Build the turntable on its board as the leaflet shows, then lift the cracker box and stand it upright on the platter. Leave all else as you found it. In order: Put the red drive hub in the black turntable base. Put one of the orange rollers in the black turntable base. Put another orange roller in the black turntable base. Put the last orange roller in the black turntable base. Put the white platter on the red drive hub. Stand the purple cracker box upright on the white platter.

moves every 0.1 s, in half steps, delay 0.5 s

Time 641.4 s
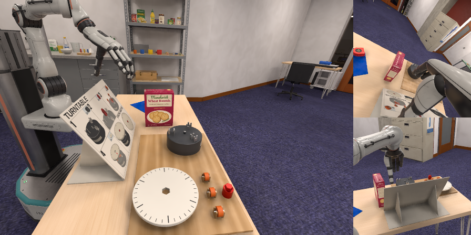C527 R427541439501600500600499490136t521485675i530648677m506649678r482650673l460647646e307486492

hold
R500494500
R500482500e500482500
R498466500e500464500
R498452500e500456500
R500448500e500458500
R500450500e502458500
R500458500e500458500
R498460500e500460500
R498462500e500460500
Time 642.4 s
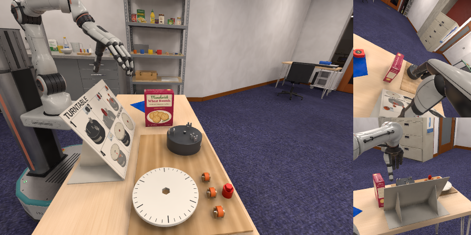C527 R427535439501600500600499490136t521485675i530648677m506649678r482650673l460647646e307482492

R500476500e500462500
R500490500
hold
hold
hold
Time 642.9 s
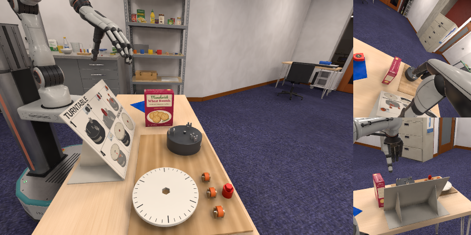C527 R427523439501600499600499490136t521485675i530648677m506649678r482650673l460647646e307471492

hold
B500499500
B502494501
B505487503
B507479506
B510471508
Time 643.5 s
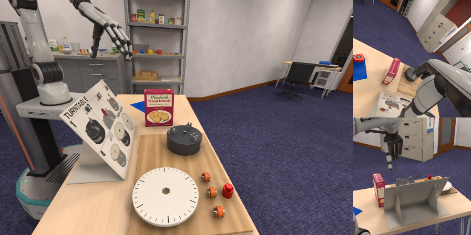C527 R427521439501600500600499490136t521484675i530648677m506649678r482650673l460647646e307466492

B512464509
B514457510
B516452512
B518447513
B520442515
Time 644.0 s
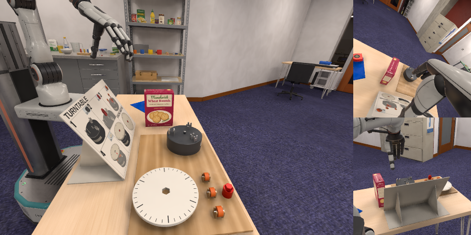C527 R429521435501600499600499491136t521484675i530648677m506649678r482650673l460647646e308466486

B522438516
B523435516
B522435516
B522435516
B523434517
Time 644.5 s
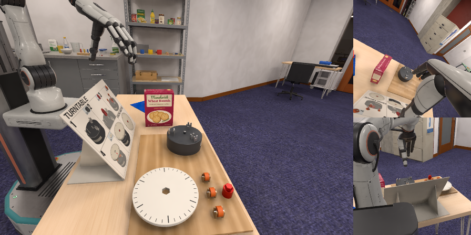C527 R437521416501600499600499495136t521484675i530648677m506649678r482650673l460647646e314466462

B523434517
B521437516
B520440515
B519445514
B517451512
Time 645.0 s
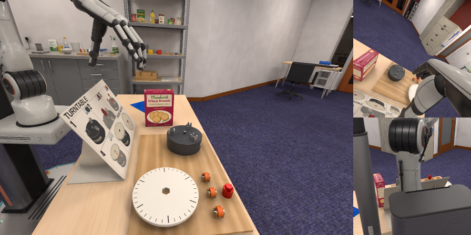C527 R451521388501600500600499502136t521484675i530648677m506649678r482650673l460647646e325466427

B516455511
B513462510
B511468508
B508475506
B506483504
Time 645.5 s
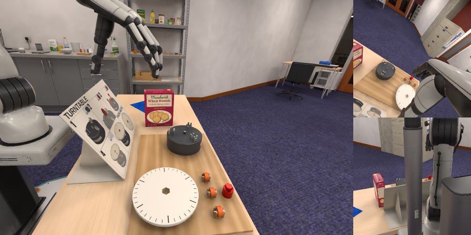C527 R466521362501600500600499508136t521484675i530648677m506649678r482650673l460647646e338466394

B503492502
hold
hold
hold
hold
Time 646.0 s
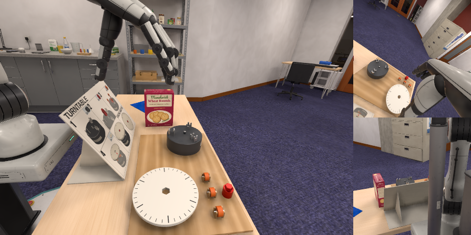C527 R475521348501600500599499511136t521484675i530648677m506649678r482650673l460647646e347466375

hold
Rr500498500
Ri502500500m501500500r500472500l501489505
Ri503500500m502500500r501427480l505450508
Ri503500500m503500500r503413438l510415480
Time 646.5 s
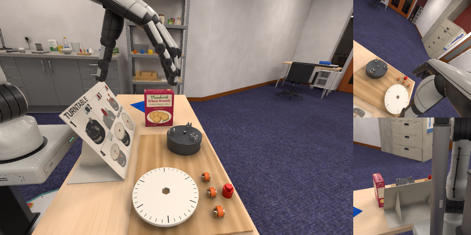C527 R476521347501600500599499511136t521484675i530648677m506649678r482650673l460647646e347466373

Rr503443427l509424439
Rr503481450l507464438
Rr501499484l502495464
Rr500500497l500501487
Rt500502501i500494501m500497500r500501494l500501493
R504502500t500508501i500489501m500492500
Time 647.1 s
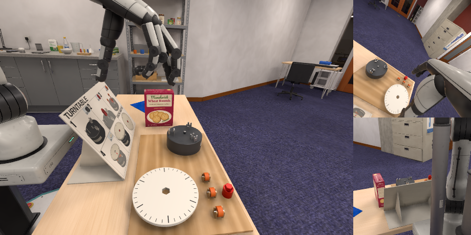C527 R476521347501600500599499511136t521484675i533648677m508649678r484562631l465572642e347466373

R508506499500502500500t500513501i500486500m500488500
R516512499500504500500t500514501i501489500m500488500
R524520498500506500500i501489500m500488500
R532528498500506500500i500487500m500488500
R540534497500508498500t500500498i500488500m500488500
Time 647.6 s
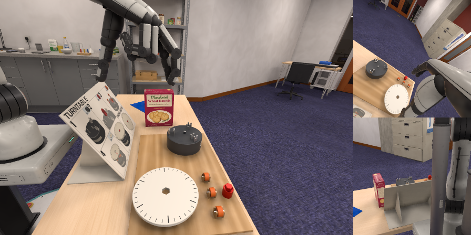C527 R476521347501600500599499511136t521485675i533644678m509647678r486557596l470555585e347466373

R546538497500510498500t500501498i500488500m500488500
R548540497500510498500t500507499i500488500m500488500
R548540495500512498500t500511500i500488500m500488500
R548542493500512498500t500512500i500488500m500488500
R551542491500510498500t500512500i500488500m500488500
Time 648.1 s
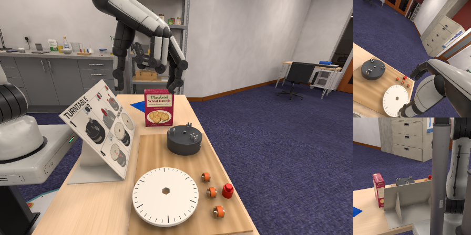C527 R483526346500600500600500507102t522502678i534623678m509628678r486557594l470556584e352465371

R552542493498510498500t500511500i500495500m500488500
R552542493498512496500t500511500i500495500m500495500
R552542495500512496500t500511500m500495500
R550540495500510498500t500511500
R550538495500510498500t500501500m500499500
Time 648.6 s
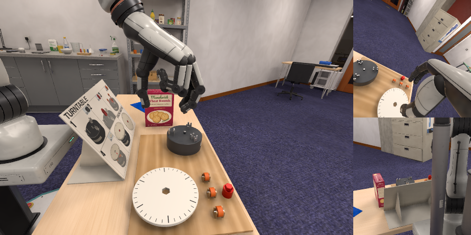C527 R496538345500600500600500496072t522513677i534604678m509608678r486557594l470556584e363465368

R550542495498512496500t500507499i499496499m500495499r500500498l501500499
R548542493498512496500t500502500i500501500m500499500r499500500l501500500
R548542493500512498500t500505500i500501500r500500501
R550540495500512498500i501500500m501500500r500500501
R552540497498510496500t500511498i499494499m500495498r500501497l500500498
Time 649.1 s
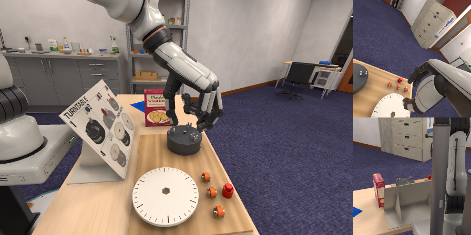C527 R511550343499600500599501486046t522530677i534597678m509598678r486557594l470556584e377467365

R552540495498510496500t500502500i500499500m500500499r500500499l500499500
R550542493500512498500i500502500m500502500
R550544493500512498500r500500502
R546546495498510498500m500502501l500500501
R542548497498508496500
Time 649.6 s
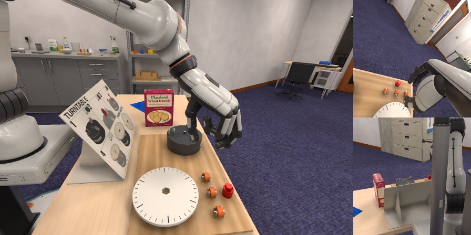C527 R525562342500600500597500475041t522534677i534596678m509596678r486557594l470556584e392472363

R532552498
R524556500500502498500
R520554501500502498500
R516552501
R510544501
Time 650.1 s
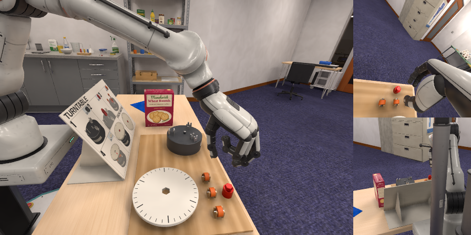C527 R539575341499600500594500466039t522536677i534597678m509597677r486557594l469555585e407480361

R508532501
R506520500
R502512500
hold
hold
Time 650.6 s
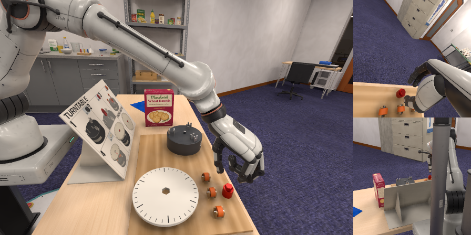C527 R545590341500600500593500464040t522536677i534597678m509597678r486557594l469555585e417488361

hold
hold
hold
R496496500
hold
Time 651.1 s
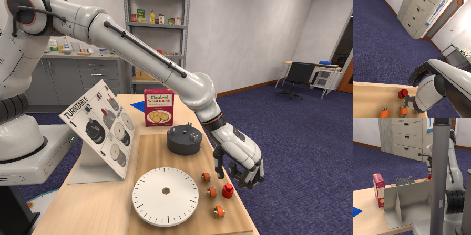C527 R546594341501600499593499464040t522536677i534597678m509597678r486557594l469555585e420490361

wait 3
R500502498
R500506500
R498512500
R498516502
R498520500
R498524500
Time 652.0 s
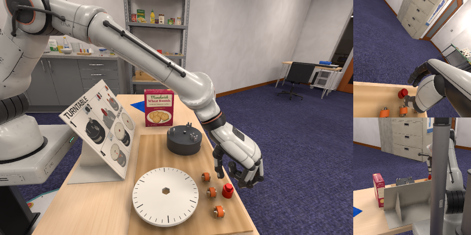C527 R546594341501600499593499464040t522536677i534597678m509597678r486557594l469555585e419490361

R496528500
R496526502
R496520502
R496516500
R498514498
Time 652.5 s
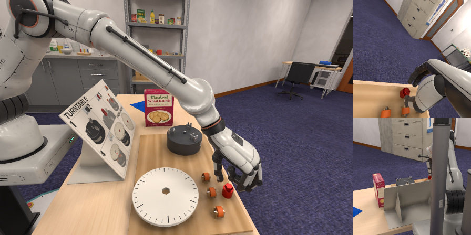C527 R546599341501600499593499464040t522536677i534597678m509597678r486557594l469555585e421491360

R500508498
R500504500
hold
hold
hold
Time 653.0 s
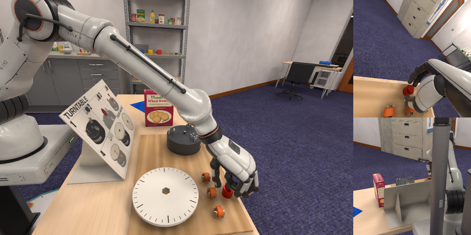C527 R546605341501600499593499464040t522536677i534597678m509597678r486557594l469555585e423493360

Rt500505500i500497500m500495500
hold
Rt500505500i500497500m500495500
Rt500504500i500497500m500495500
Rt499504500i500497500m500495500
Rt499500500i500497500m501500500
Rt499499500i500496501m500501500
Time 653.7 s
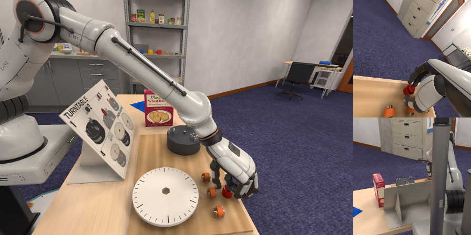C527 R546607341501600499593499464038t522537677i534596678m509597678r486557594l469555585e423494360

Rt500502499i500501500m500498499
Rt501508498i499499499m499495498r500500498l501501498
Rt501513497i499497498m500493498r500500496l501501496
Rr500500496
Ri500496499r500500496l501501496
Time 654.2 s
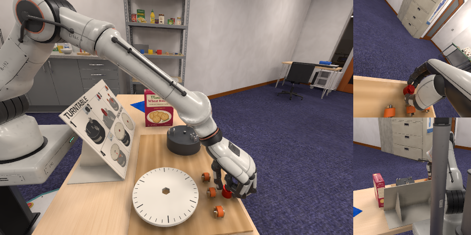C527 R546606341501600499593499464028t522542677i534592678m509591678r486557594l469555585e423494360

Rr500500496l501501496
Ri499495499r500500496
Rr500501496l500501497
Rm499493498r500501496l500501497
Rt501511497r500501496l500501497
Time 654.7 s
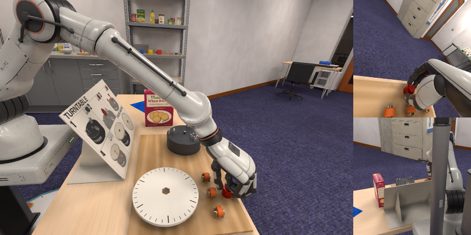C527 R546607341501600499593499464026t522543676i533591678m509590678r486557591l470556581e423494360

Rt501512497r499501496l500501497
Rl500501497
R498496500r499502498
R498492500t500513497i499495499r500502498
R498482500m500493497
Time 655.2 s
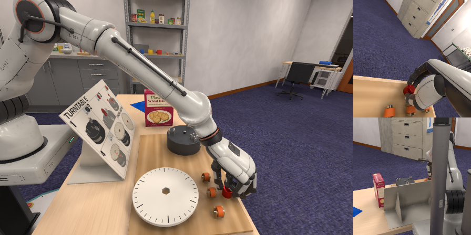C527 R546606341501600499593499464026t522543676i533591678m509590678r486558585l470558576e423494360

R498472500i499494498r500502499
R498460500
R498450500t500514496m500492497
R498438500
R498432500
